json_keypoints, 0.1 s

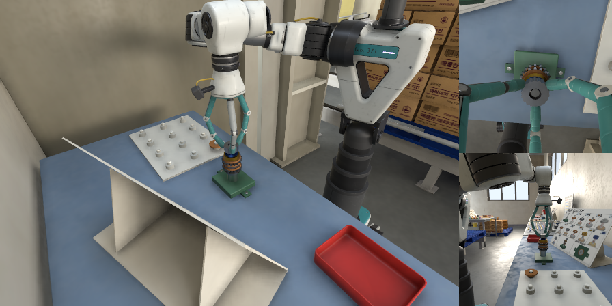R 508 -171 136, 0 0 -100, -57 -82 0, 33, tips 0 -23 198, 18 12 199, -21 12 199. Base. Camera 886 230 490, -56 -60 -57, -71 71 -6
{"arm": {"points": [508.1, -170.9, 255.8, 523.1, -149.4, 135.7, 492.9, -193.2, 135.9], "thumb": [0.0, -22.5, 198.3], "index": [18.4, 12.1, 198.6], "middle": [-21.0, 12.3, 199.0]}, "base": [0.0, 0.0, 0.000]}

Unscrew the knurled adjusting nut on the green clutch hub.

{"arm": {"points": [507.5, -170.7, 256.5, 519.7, -154.2, 136.4, 494.8, -187.8, 136.6], "thumb": [0.0, -23.5, 198.3], "index": [18.4, 12.1, 199.6], "middle": [-21.0, 12.3, 200.0]}, "base": [0.0, 0.1, 0.000]}
